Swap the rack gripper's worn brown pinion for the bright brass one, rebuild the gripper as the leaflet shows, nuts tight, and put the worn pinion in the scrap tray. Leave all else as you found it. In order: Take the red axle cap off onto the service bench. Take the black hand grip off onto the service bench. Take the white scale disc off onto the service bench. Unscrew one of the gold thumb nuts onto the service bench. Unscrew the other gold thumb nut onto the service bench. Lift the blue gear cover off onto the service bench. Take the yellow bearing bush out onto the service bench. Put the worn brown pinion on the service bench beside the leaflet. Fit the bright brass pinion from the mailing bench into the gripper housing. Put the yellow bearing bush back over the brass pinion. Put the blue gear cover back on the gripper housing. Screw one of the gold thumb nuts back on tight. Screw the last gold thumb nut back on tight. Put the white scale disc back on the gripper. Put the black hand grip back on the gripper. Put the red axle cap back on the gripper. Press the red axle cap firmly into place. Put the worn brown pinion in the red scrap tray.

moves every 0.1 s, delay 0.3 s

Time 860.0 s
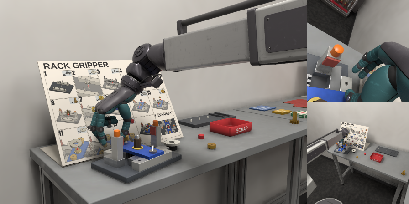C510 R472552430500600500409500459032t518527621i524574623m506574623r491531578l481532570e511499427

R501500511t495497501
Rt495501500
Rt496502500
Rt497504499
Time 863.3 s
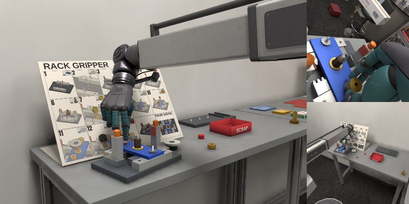C510 R477551437500600499482499402018t516527621i524559622m506560623r492528567l484530559e495499446

hold
Rm499495498
hold
R500499500
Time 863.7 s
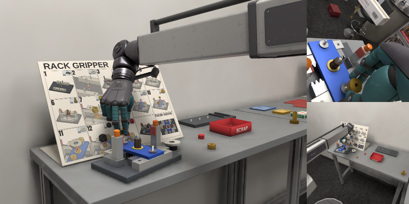C510 R477548437500600499482499402018t515526621i524559622m507560623r492528565l483531557e495496447

hold
hold
R500499500
hold
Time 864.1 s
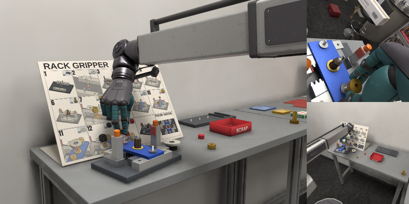C510 R477548437500600499482499402018t515526621i523558622m506560623r492528564l483531557e495496447

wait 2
R503488501500504500500
R506479503500510500500
R511478508501522500500
R517485512500534500500
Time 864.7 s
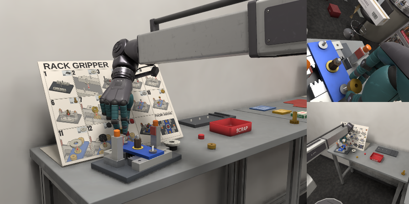C510 R477548437500600499482499402018t515526621i523558622m506560623r492528564l483531557e495496446

R523495515500544501500t502511497
R526504516500549501500t502513497m500494498
R526509517500552500500t502514496i499494498m500493497
R525511517500552500500t502515495
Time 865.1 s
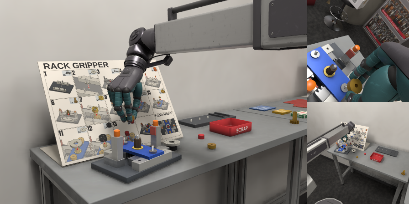C510 R482540440501600500447500415018t515526621i523558622m506560623r492528564l483531557e506489446

R525512517501552500500i499493498
R526512517501552500500t501514496
R526512517501552500500
R525513517501552500500
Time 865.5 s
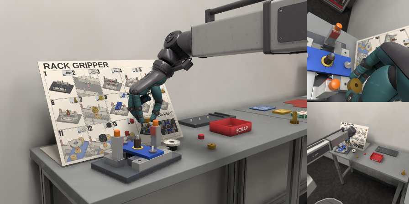C510 R493544447500600499403500474018t515527621i523559622m506560623r492528564l483531557e529491439

R525512516501552500500
R525511515501551499500
R525511516501551499500
R525512517501552499500
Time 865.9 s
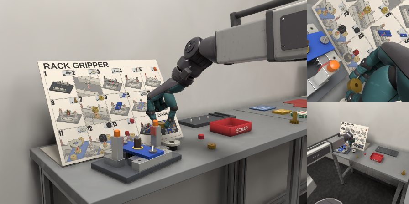C510 R503549454500600498412500547018t515527621i524559622m506560623r492528564l483531557e542495426

R524512517501552499500
R524512517501552498500
R524513517501552498500
R524513518501551498500
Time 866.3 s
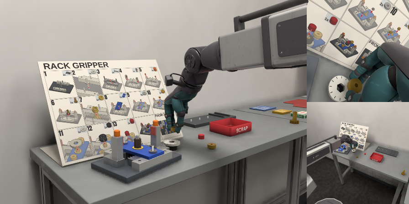C510 R514553461498600498467501594018t515527621i524558622m506560623r492528564l483531557e542499416

R522512516501547498500
R519512513500541498500
R513513508500527498500
R507514504500514498500
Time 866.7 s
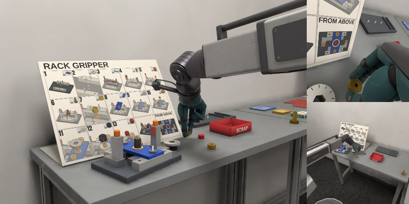C510 R524558468498600499539501592017t515527621i524558622m506560623r492528564l483531557e533503420

R503513502
R501510501
hold
hold
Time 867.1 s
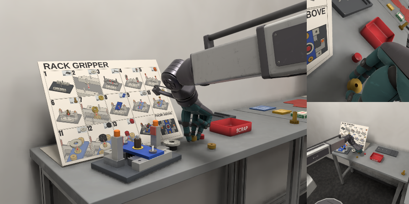C510 R529564470499600500567500574017t515527621i524558622m506560623r492528564l483531557e528508427

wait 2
R500501501
hold
R500501501
hold
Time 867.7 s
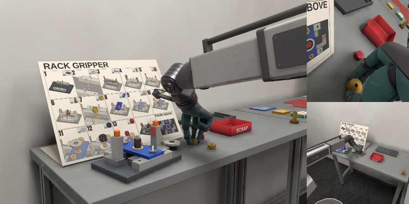C510 R529566470500600500567500574017t515527621i524558622m506560623r492528564l483531557e527510427

hold
Rt501507498i499497499m500496498r500500499
R499500500t500501500i500501500m500501500r500500501
Rt500499500r499500500
Rm500501500r500500499
R500499501t500499500i500501500m500501500r500500499
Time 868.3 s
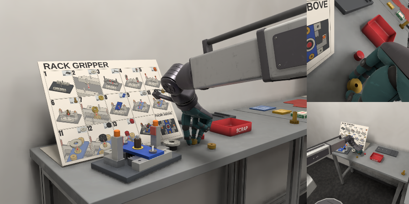C510 R529566471500600500567500574018t515526621i523559622m506560623r492528564l483531557e527511428

R500497501
R500487501t500495500i500505500m500505500r500500501l500500501
R498475500t500494500i500511501m500510500r499501506l500500502
R494462496500501500500t500495500m500510500l500500509
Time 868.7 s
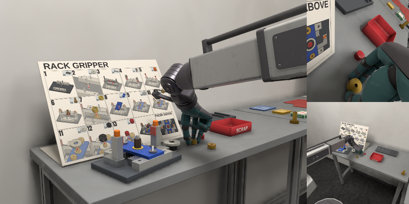C510 R529566470500600500567500574021t515525621i524560622m506562623r492528565l483531557e527510427

R488455490500502500500t500499501i500507501r499502509l500500506
R481457481500504500500i500503500r500501504l499500506
R473464474500505500500t500503500r500501503
R467473468499506500500r500501504l500502507
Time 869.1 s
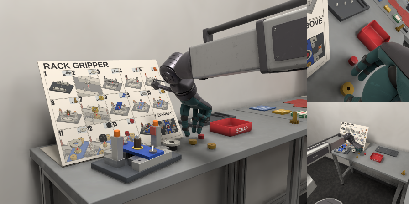C510 R528556470500600500568500574036t515520621i524570623m506571623r492529569l483531560e526502427

R464481465499507500500i500501500
R462488462499507500500l500501502
R459492459499507499500l500500502
R459496459499507500500l500500501
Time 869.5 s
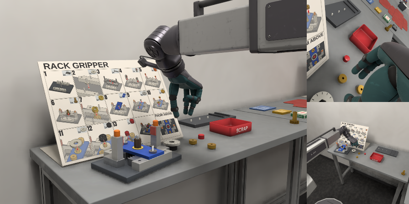C510 R518540459499600501572500569036t515521622i524572623m506573623r492530575l482531567e517489419

R461500461499507500500
R464506465499507500500
R467513469499506500500
R476521478499504500500
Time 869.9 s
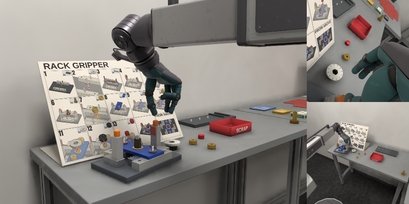C510 R501536443500600500579500561036t515522622i524573623m506573623r492531578l482532570e501485406

R487523488
R495516496500501500500
hold
hold
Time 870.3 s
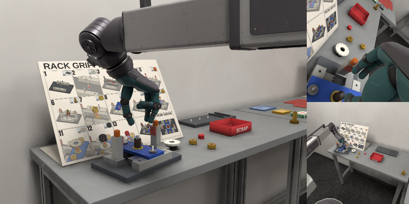C510 R488541430500600500584500554036t515522622i524573623m506573623r492531578l482532570e488489397

hold
hold
R501506501499503500500
R502513501499506500500
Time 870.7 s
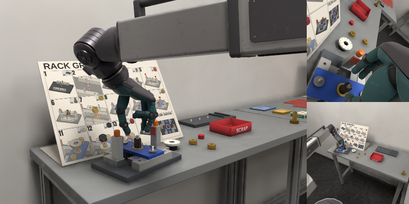C510 R487545428500600501584500554036t515522622i524573623m506573623r492531578l482532570e486493396

R502515502500505500500
R501513502500503500500
R501510501
R501508501
